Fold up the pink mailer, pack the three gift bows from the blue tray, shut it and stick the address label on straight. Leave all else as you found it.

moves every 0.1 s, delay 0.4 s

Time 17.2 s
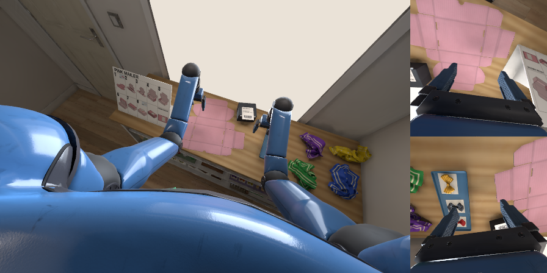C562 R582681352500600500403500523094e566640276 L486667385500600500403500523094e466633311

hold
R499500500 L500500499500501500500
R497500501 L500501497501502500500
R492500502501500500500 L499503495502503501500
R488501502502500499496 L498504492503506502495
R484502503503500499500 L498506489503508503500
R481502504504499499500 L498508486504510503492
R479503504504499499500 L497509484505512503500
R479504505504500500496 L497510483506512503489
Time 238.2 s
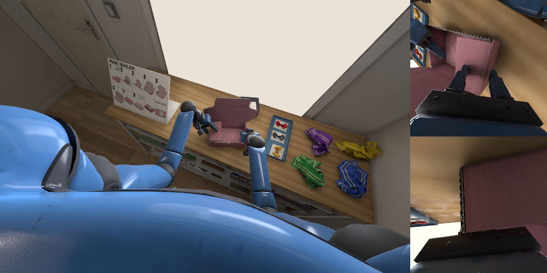C562 R562701365503574568400500503013e558650246 L512689359551586498414551503049e460647285

L501505501500501506500
L501506501500500506500
L501505501500500506500
L501505501500500506500
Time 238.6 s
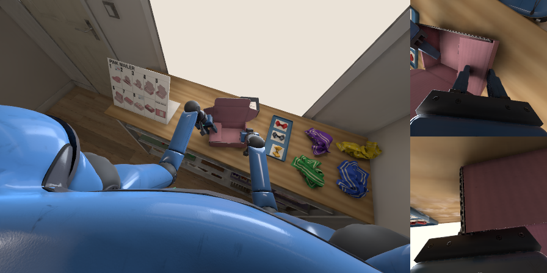C562 R562701365503574568400500503013e558650246 L512691359542591498410542503040e462647286

L501506500500500506497
L501507501500500506507
L501507501500500506505
L500507501500500506500
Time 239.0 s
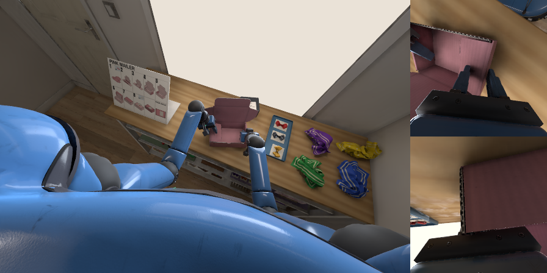C562 R562701365503574568400500503013e558650246 L513692359534594498406535504039e464646287

L500506501500500506505
L500506501500500506500
L499506501500500506490
L500507501500500504497
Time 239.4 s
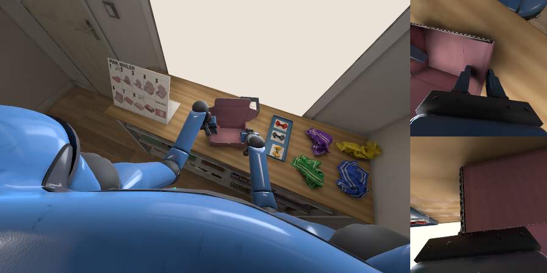C562 R562701365503574568400500503013e558650246 L513694359528596499404528504037e465646287

L501507501499501503500
L501506501499501502500
L501504502500500501500
hold
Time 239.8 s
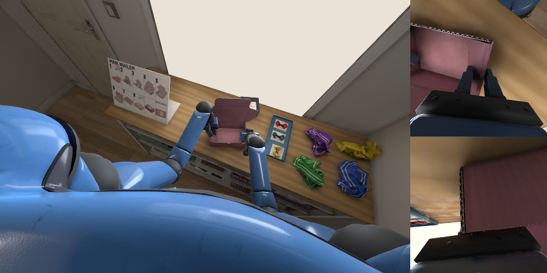C562 R562701365503574568400501503013e558650246 L512695359519598499402519503028e467645288

hold
L501501501500500500497
hold
L501501501500500500509
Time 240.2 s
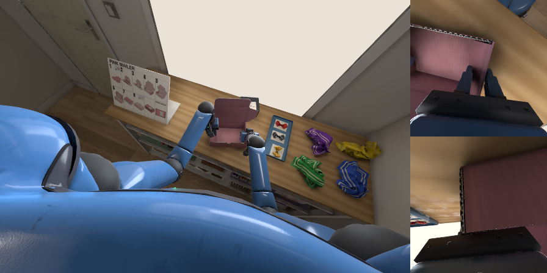C562 R562701365503574568400500503013e558650246 L512697359516599499401516504030e467645289

L501501501500500500490
hold
hold
L501501502500500500497
L502500502500500499506
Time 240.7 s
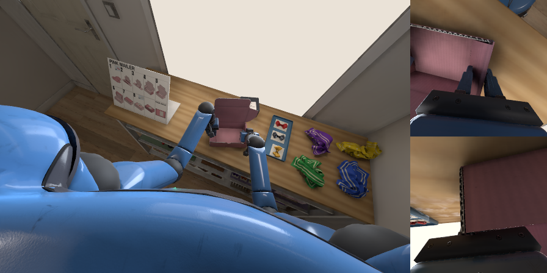C562 R562701364503574568400500503013e558650246 L512697359515599499401515504029e468645288

L503500501
hold
L501502501
hold
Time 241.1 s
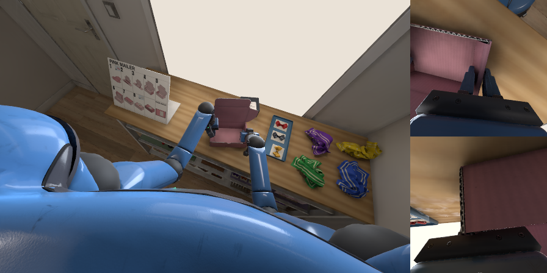C562 R562701364503574568400501503013e558650246 L512697359515599499401515504022e468645288

hold
L501503501499500501500
L501504501499500501497
L500505501500500502508
L499507501500501503504
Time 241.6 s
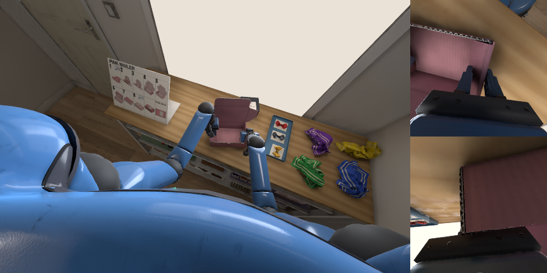C562 R562701365503574568400500503013e558650246 L512697359516599499401516503030e467645288

L499508500499501503500
L499507501499500503500
L499507501500500503490
L499506501500500503500
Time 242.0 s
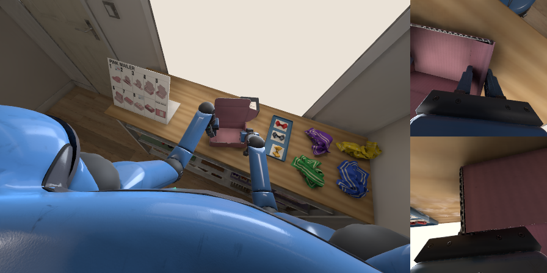C562 R562701365503574568400500503013e558650246 L512698359514599499401514503030e468645289

L499506501500500504500
L499504501501500504500
L498505501501500505493
L498505502501500505500
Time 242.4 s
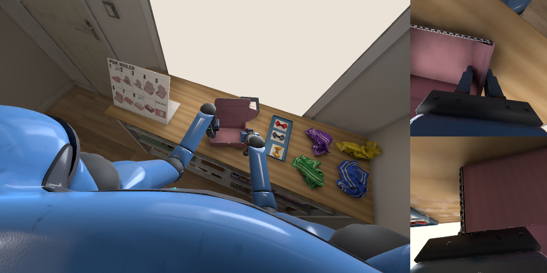C562 R562701365503574568400500503013e558650246 L511700359510599498401510504030e468644289

L496505503502500504492
L496506504503500504500
L495506504504500506500
L495506504504499505504
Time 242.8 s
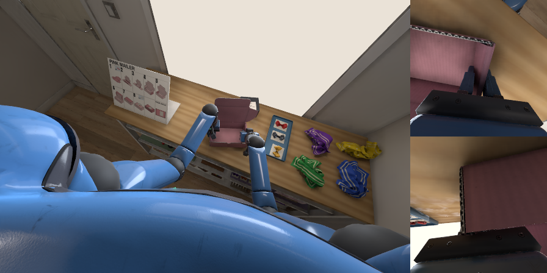C562 R562701365503574568400500503013e558650246 L511701359506600499400506504023e469644290

L496506504503499504500
L496506504503500504504
L496506504503500503500
L497505505505500502500
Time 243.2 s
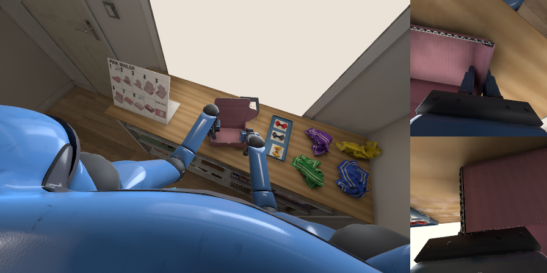C562 R562701365503574568400500504013e558650247 L511701360504600501400504504022e470644290

L498505506508500502500
L497504507510500502500
L498503508512500501500
R500508500 L499502509513500501500
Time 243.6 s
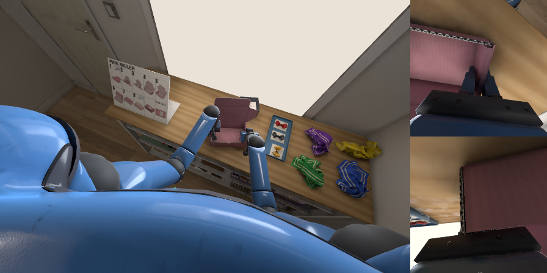C562 R562701365503574568400500504013e558650246 L510701360502600505400502504020e469645288

L499501509514499501500
L499501509514499500500
L499500509514500500500
L499499508514500500500
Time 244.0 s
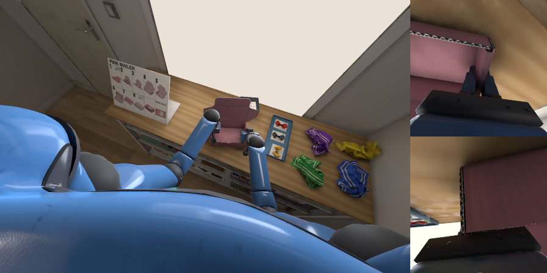C562 R562701365503574568400500504013e558650246 L510701361502599517400501504018e467647284

L499498508514500500500
L499498508514500500500
L499498508514499500500
L500498507513499500500
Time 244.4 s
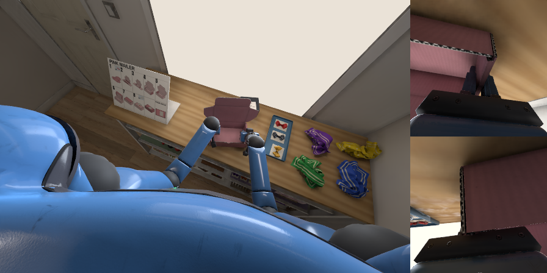C562 R562701365503574568400500505013e558650246 L510701363502593536400501504017e464649276

L500498507512500499500
L499498507511500499500
L499499506510500500500
L499499505507500500500
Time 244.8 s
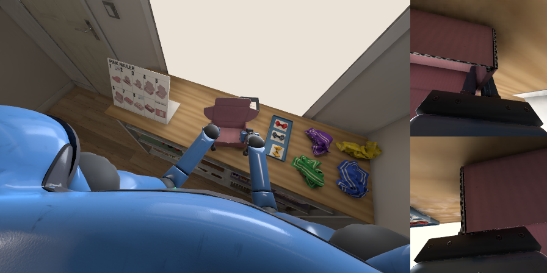C562 R562701365504574568400500505013e558650246 L510699366502584554400500504016e461650270

L499500504504500500500
hold
L500501503501499500500
L500501503501499500490
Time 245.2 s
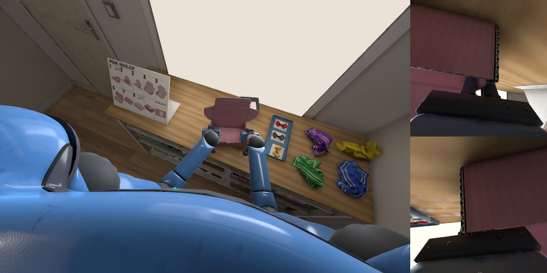C562 R562701365504574568400500505013e558650246 L510698367503574567400500504016e458651266

L500501503500500500509
hold
hold
hold
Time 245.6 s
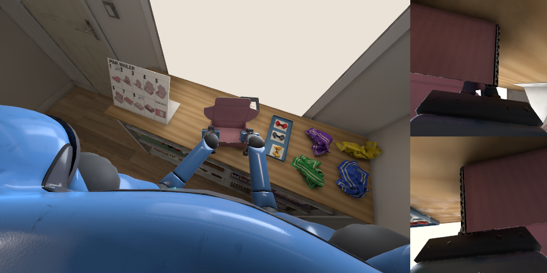C562 R562701365504574568400500505013e558650246 L510698368503572570400500504016e458651265

R501501501500500500500 L500501501500500500500
hold
hold
hold
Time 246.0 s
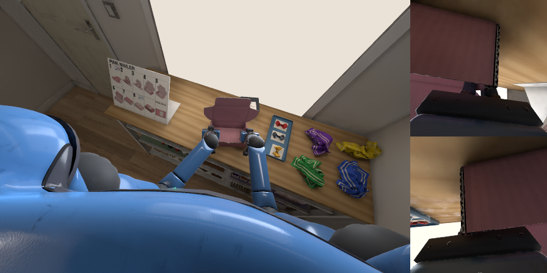C562 R562701365503574568400500505013e558650246 L510698368503572570400500504016e458651265

hold
L500500500500500500495
hold
hold
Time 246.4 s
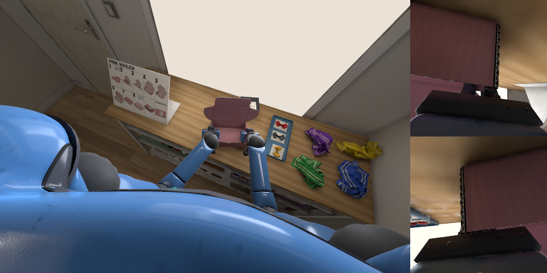C562 R562701364503574567400500505013e558650245 L510698367503572570400500504015e457651264

hold
hold
hold
hold
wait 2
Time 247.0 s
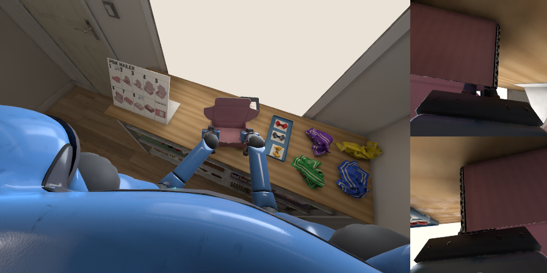C562 R562701364503574567400500505013e558650245 L510698367504572570400501504014e457651264

L501501501
L501502501
R500501501 L500503500
L500505500
L500506500
L500507500
L500508500
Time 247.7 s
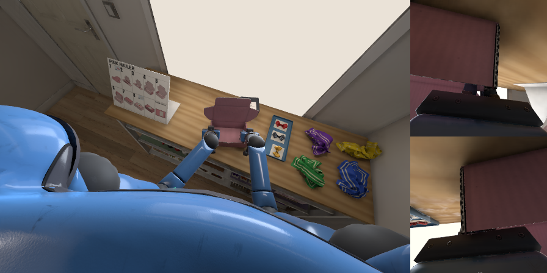C562 R562701364503574567400500505013e558650246 L510698368504572570400500505014e458651265

L500509500
L500509500
L500510500
L500510500
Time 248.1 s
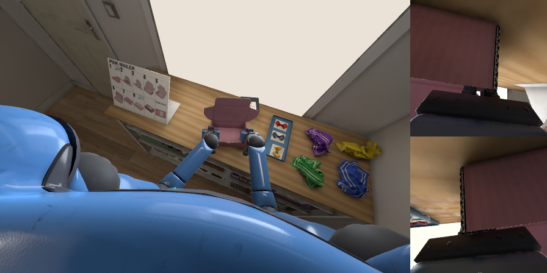C562 R562701365503574567400500505013e558650246 L510699368504571570400500505014e458651265

L500511500
L500511500
L499512500
L499513500
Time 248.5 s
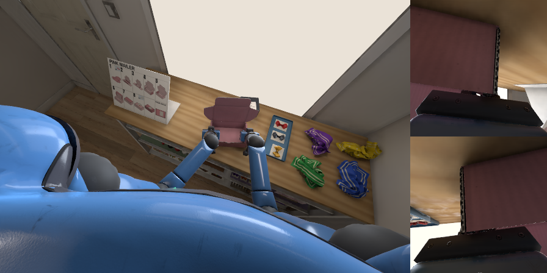C562 R562701365503574567400500505013e558650246 L510699368504571570400500505014e458651265

L499514500
L499514500
L499515500
L499516500
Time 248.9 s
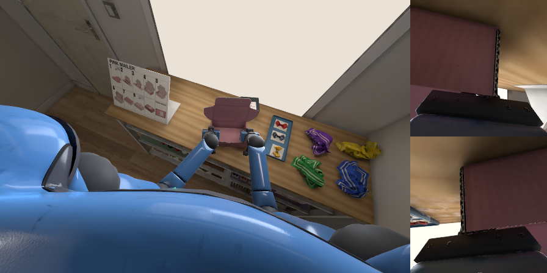C562 R562701365503574567400500505013e558650246 L511700368504572569400501505014e458651266

L499517500
L499517501
L499517501
hold
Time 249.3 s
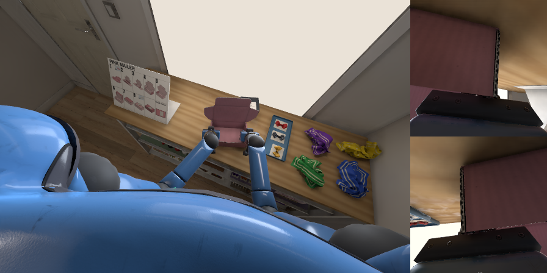C562 R563701365504574567400500505013e558650247 L511700368504573569400501505014e458651266

hold
hold
hold
hold
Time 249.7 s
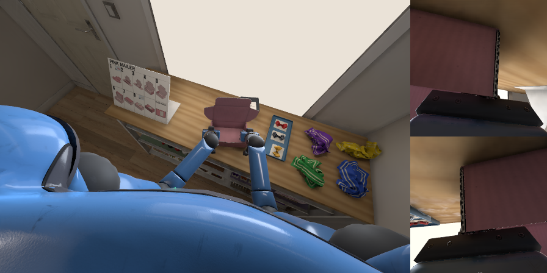C562 R563701365504574567400500505013e558650247 L511700368504573568400501505014e459651267

R500501502501499500515 L499510501502499500515
L499504501502499500514
L499500501
L500497501
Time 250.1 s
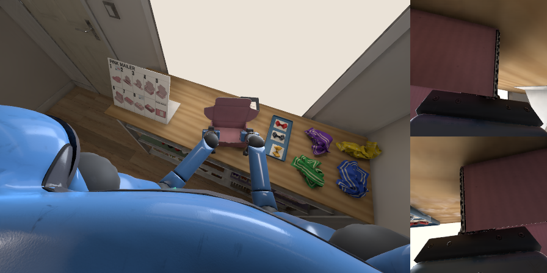C562 R563701365504574567400500505013e558650247 L511700368504573568400501505014e459651267

R500500501 L500497501503500500500
R500500501 L500497501
R500499500 L500497500
R500497499 L500495497
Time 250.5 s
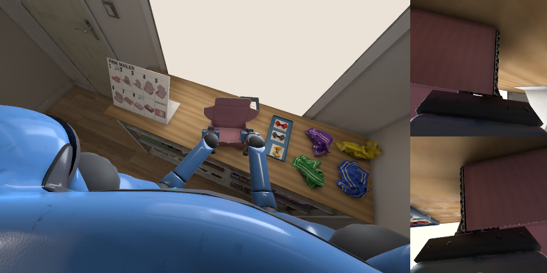C562 R562701364504574567400500505028e558650245 L510700367504573568400501504027e458651265

R499495497 L500491494
R499491495 L500487491
R499488494 L499484489
R499487492 L498482488
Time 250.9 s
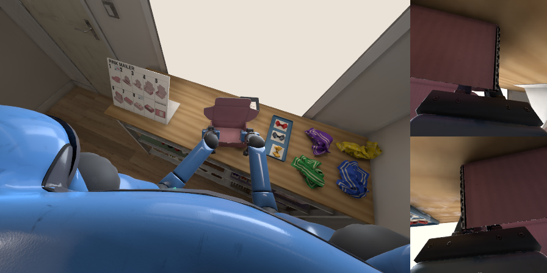C562 R562700364503574567400500505028e558650244 L510698366504572569400501505028e457651264

R499486492 L498483488498503502500
R499486493 L498485488495505503504
R500487494498500500500 L496487490493507504500
R502488494497501501505 L494488491492508504500
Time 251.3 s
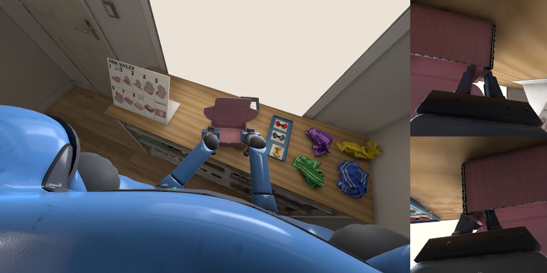C562 R562695361503574568400500505028e558651241 L510691362504572569400501505028e455651261

R504487495495501502500 L494489492491508504500
R506487494493501502504 L494490493491508504500
R508487493492501501500 L495489496493509504500
R510488493492501501500 L495489499494510503500
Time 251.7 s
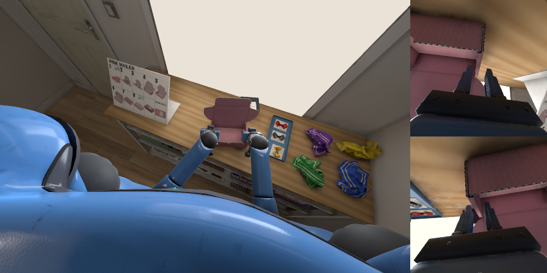C562 R562689358503575566400500505028e558651240 L508685357506578562401496515032e454651260

R511491493492501502500 L494489501495511501500
R511495492493501502503 L493488502496512500503
R511498492493502501500 L491487503497512500500
R512500492493504501504 L490488503497512501500
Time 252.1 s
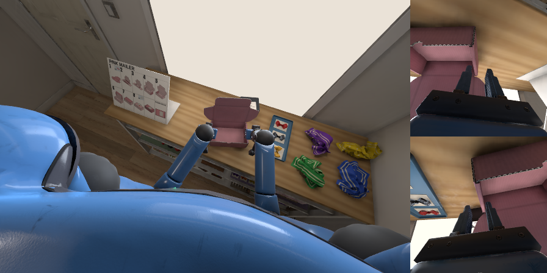C562 R565684355502582557400498507032e558651243 L506680355510585551405494529032e455651262

R512501492493505501500 L489488504497512501500
R513501491494505501500 L488488505496511500495
R514501491494504502500 L488488505496511500500
R515501491494504502503 L489488505497512500500
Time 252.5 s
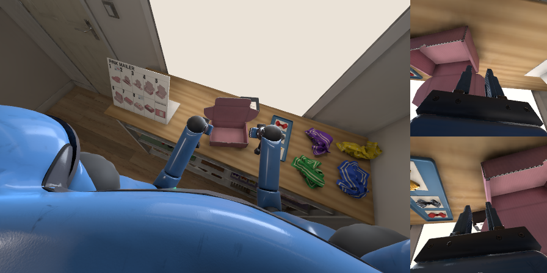C562 R570682352502588548401497510036e559650247 L502675356519588544412495547035e456651264

R516501490493505501500 L489488505497512501500
R516502490493505501500 L489489506496512501500
R516502490494504501500 L489490506496512500500
R516502490494504501500 L490490506497512500500
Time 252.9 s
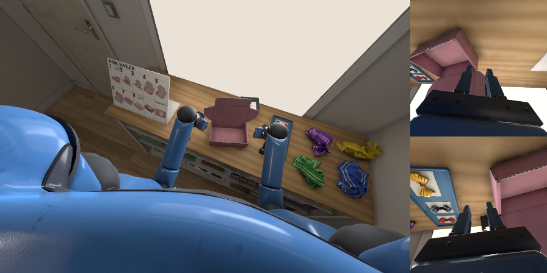C562 R577683348503592539402496517039e560650249 L497669358526590535422498562030e457650269

R515501491493505501500 L492491505497512501500
R515501491493505501504 L494492505496512501500
R515501492494505501500 L496494505496512500500
R515502492494505501505 L498495505496512500500
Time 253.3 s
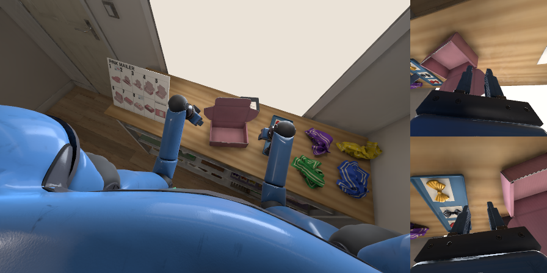C562 R584684343504595530403496524039e562649251 L492665360531592525435501576030e457649277

R515502493494504501500 L500495505498512499500
R515502494494504502500 L502495506499512498500
R514502494495504502500 L504496509499512498500
R513503495496503501500 L505497511499511497500
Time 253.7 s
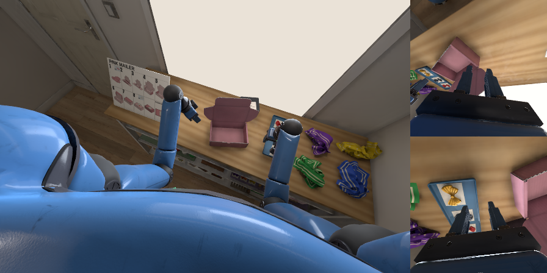C562 R590684340504598521405497531044e564648254 L490662362534593515448505585030e457647284

R512506496496502500500 L506497512500510497500
R512507497496502500500 L504498508500507498500
R508504498 L501500503
hold
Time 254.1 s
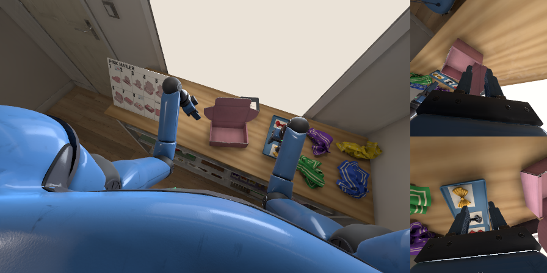C562 R597686337502599512407498537044e567647258 L492660366540592505467509594030e458644294

R499500499500500500500
hold
hold
hold
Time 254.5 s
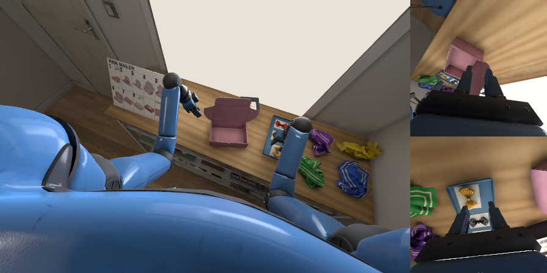C562 R600688336502600509408499539044e568647259 L492660369541591503473510596030e458642296

hold
L500499499
hold
R500499499
